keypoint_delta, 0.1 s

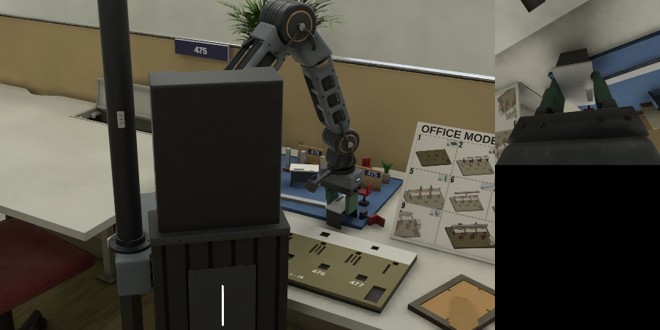R 245 755 1533, 8 99 9, -73 0 69, 47. Base. Camera 812, 0 39 92, 100 0 0

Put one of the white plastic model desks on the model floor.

R500494500493500507507500493 B500500500
